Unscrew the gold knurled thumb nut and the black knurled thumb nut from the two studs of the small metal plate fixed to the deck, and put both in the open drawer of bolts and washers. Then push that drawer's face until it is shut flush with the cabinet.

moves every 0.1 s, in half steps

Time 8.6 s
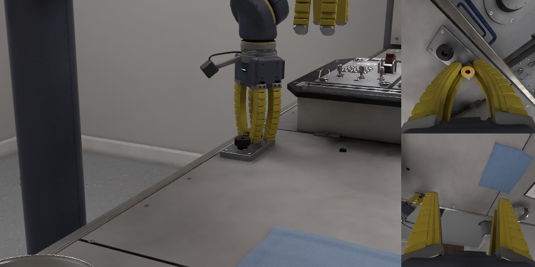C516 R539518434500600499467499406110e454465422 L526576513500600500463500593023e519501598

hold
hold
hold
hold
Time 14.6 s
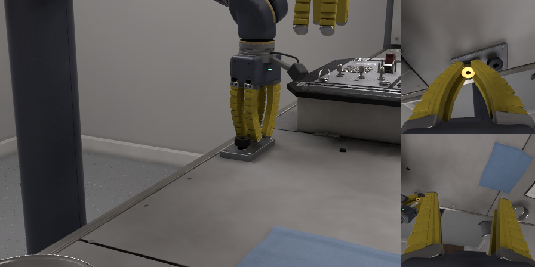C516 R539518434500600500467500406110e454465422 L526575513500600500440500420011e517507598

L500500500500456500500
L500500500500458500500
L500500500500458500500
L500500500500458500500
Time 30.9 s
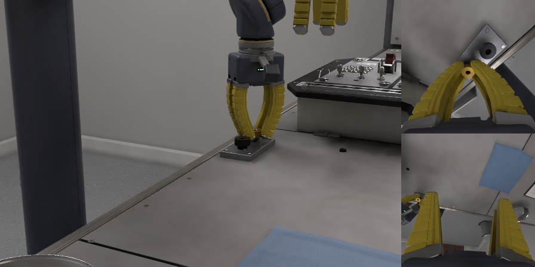C516 R539518434500600500467499406110e454465422 L526575513501600500407501463011e523484593

L500500500500398500500
L500500500500398502500
L500500500500398500500
L500500500500398500500
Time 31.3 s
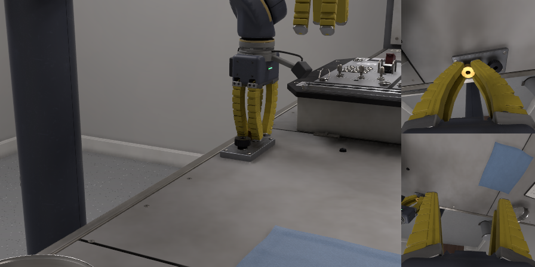C516 R539518434500600500467500406110e454465422 L526575513500600500456500410011e523489594

L500500500500398500500
L500500500500396500500
L500500500500396500500
L500500500500398500500
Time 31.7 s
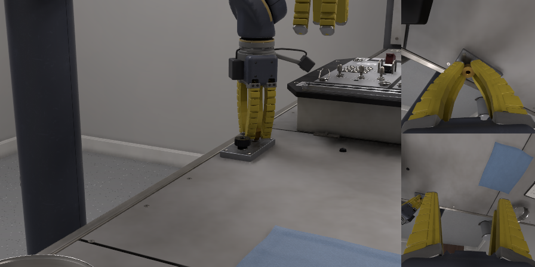C516 R539518434500600500467500406110e454465422 L526575513500600500528500404011e522493596

L500500500500398500500
L500500500500396500500
L500500500498396500500
L500500500498398500500
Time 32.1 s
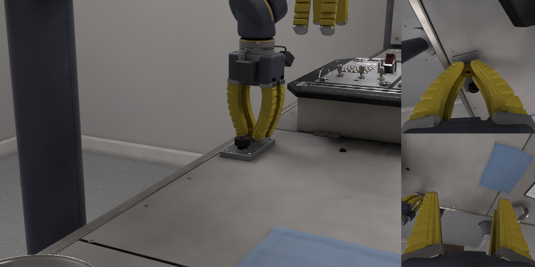C516 R539518434500600500467500406110e454465422 L526575513500600500586500448011e520499597

L500500500500398500500
L500500500500398500500
L500500500500420500500
L500500500500458502500
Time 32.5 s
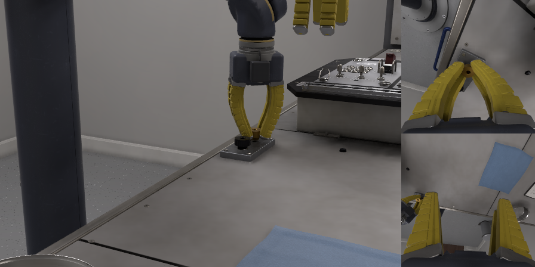C516 R539518434500600500467500406110e454465422 L526575513500600500599500514011e518504598

hold
hold
L500498500500500500500
L500496500
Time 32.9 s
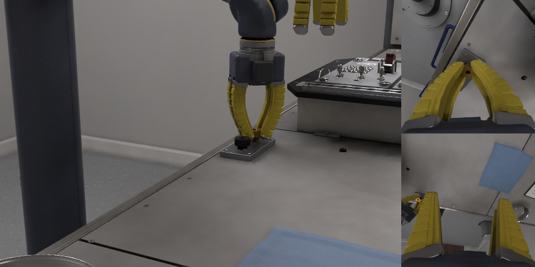C516 R539518434500600500467499406110e454465422 L526575513500600500598501519011e518505598

hold
hold
L500500500500500500514
L500500500500500500509
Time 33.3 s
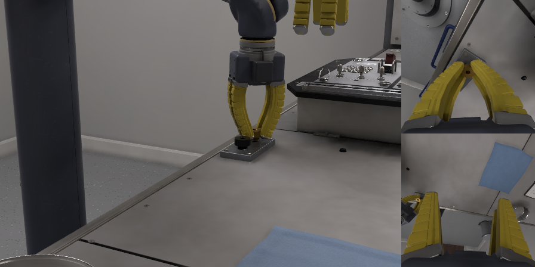C516 R539518434500600499467499406110e454465422 L526575513499600500598501519011e518505598

hold
hold
hold
hold
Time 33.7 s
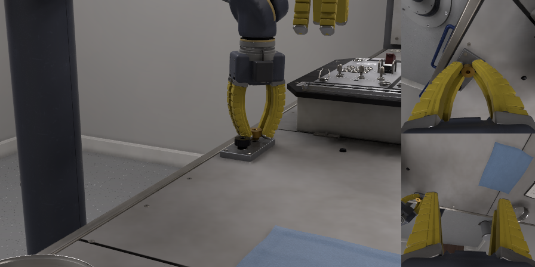C516 R539518434500600499467499406110e454465422 L526575513499600500598501519018e518505598

hold
hold
L500500500500518500500
L500500500500558500500
L500500500500590500500
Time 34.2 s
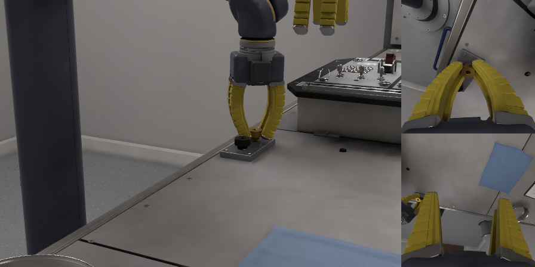C516 R539518434500600499467499406110e454465422 L526575513499600500600501502018e518503598

L500500500500602500500
L500500500500604500500
L500498500500604500500
L500500500500604500500
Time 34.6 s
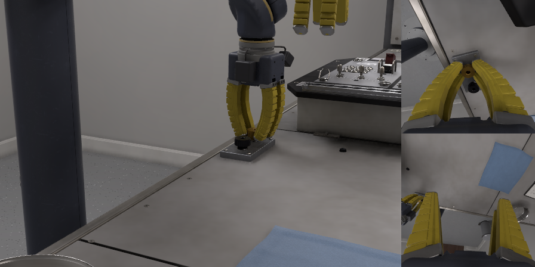C516 R539518434500600499467499406110e454465422 L526575513500600500575500434018e521497596

L500500500500604500500
L502500500500604500500
L500498500500604500500
L500500500500604500500
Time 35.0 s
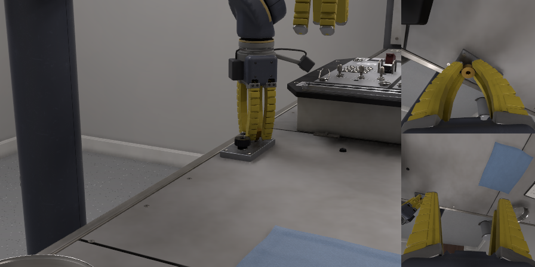C516 R539518434500600499467499406110e454465422 L526575513501600500510500401018e522491595

L500500500500604500500
L500500498500604500500
L500500500502604500500
L500500500502602500500
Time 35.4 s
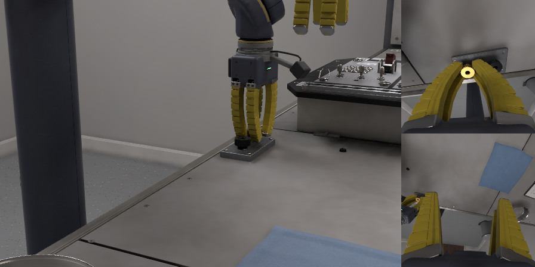C516 R539518434500600499467499406110e454465422 L526575513501600500439501421018e523485593

L502500500500602502500
L500500500500604502500
L500500500500578500500
L498500500500538500500
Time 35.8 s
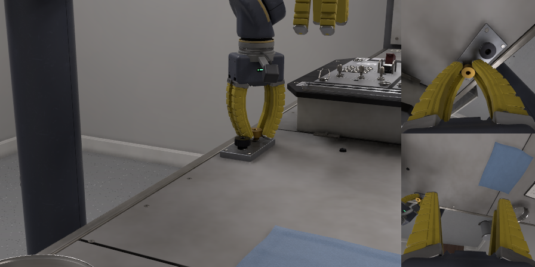C516 R539518434500600499467499406110e454465422 L526575513501600500403501476018e523481592

hold
hold
L500498500500500500500
hold
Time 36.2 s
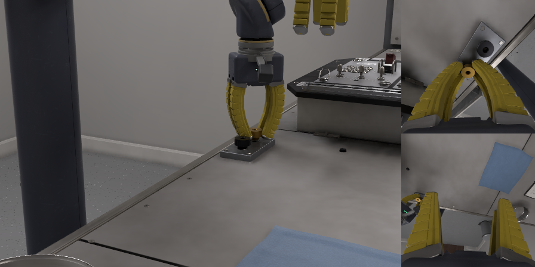C516 R539518434500600500467499406110e454465422 L526575513501600500402501481018e524481592

hold
L500500500500500500482
hold
hold
hold
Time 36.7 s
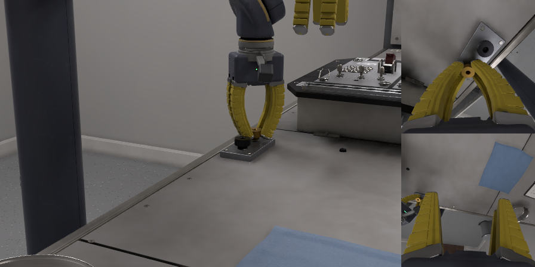C516 R539518434500600500467499406110e454465422 L526575513501600500402501481013e524481592

hold
hold
L500502500
hold
hold
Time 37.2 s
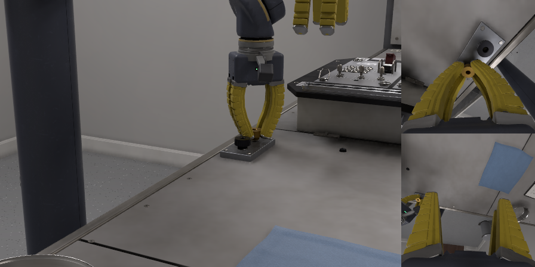C516 R539518434500600499467499406110e454465422 L526575513501600500402501481011e524481592

hold
L500502500500490500500
L500500500500454500500
L500500500500418500500
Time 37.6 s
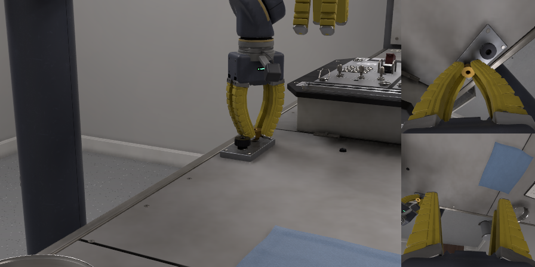C516 R539518434500600500467499406110e454465422 L526575513501600500408501461011e524481592

L500500500500400500500
L500500500500398500500
L500500500500398500500
L500500500500398500500
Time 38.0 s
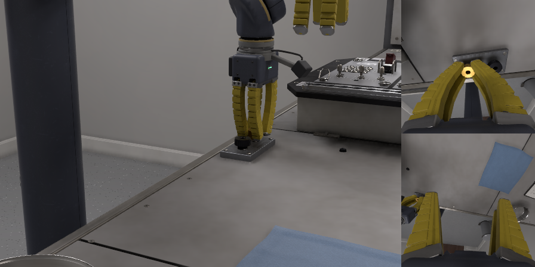C516 R539518434500600500467500406110e454465422 L526575513500600501458501409011e523485593

L500500500500396500500
L500500500500396500500
L500500500500396500500
L500500500500398500500
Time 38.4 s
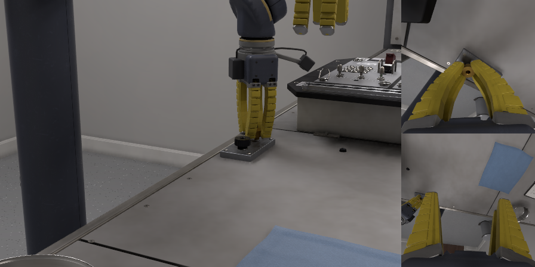C516 R539518434500600500467500406110e454465422 L526575513500600501530501405011e522490594

L500500500500398500500
L500500500500398500500
L500500500500396500500
L500500500500396500500
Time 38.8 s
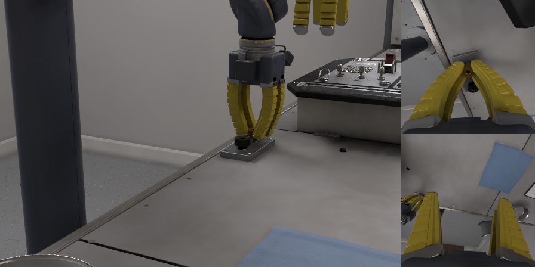C516 R539518434500600500467500406110e454465422 L526575513500600501587501450011e521495596

L500500500500398500500
L500500500500398500500
L500500500500406500500
L500502500500442500500
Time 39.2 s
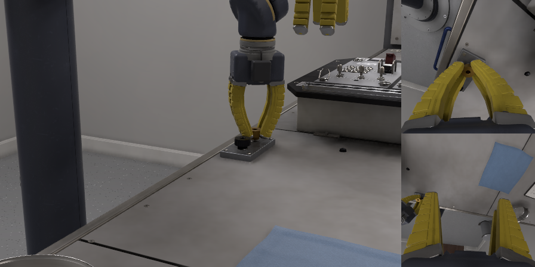C516 R539518434500600500467500406110e454465422 L526574513499600500599501516011e519500597

hold
hold
L500500500500500500500
L500498500
L500496500
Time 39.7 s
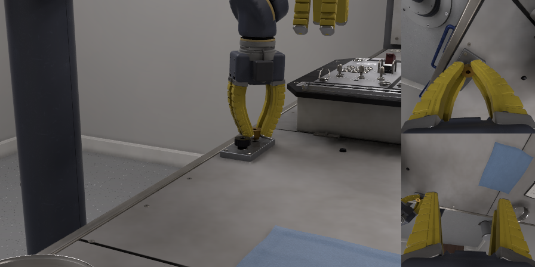C516 R539518434500600500467499406110e454465422 L526574513499600500598501520011e519501597

hold
hold
L500500500500500500514
L500500500500500500509
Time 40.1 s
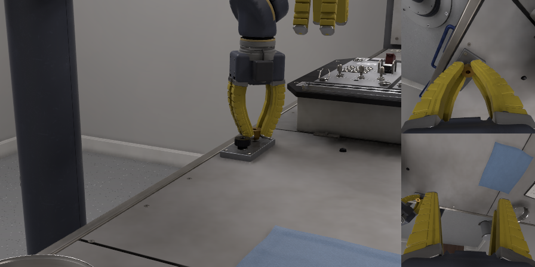C516 R539518434500600499467499406110e454465422 L526574513499600500598501520011e519501597

hold
hold
hold
hold
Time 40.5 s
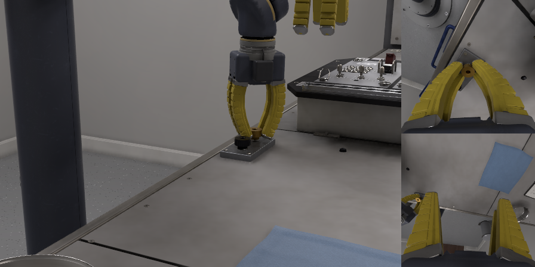C516 R539518434500600499467499406110e454465422 L526574513499600500598501519018e519501597

hold
L500500500500522500500
L500500500500562500500
L500500500500592500500
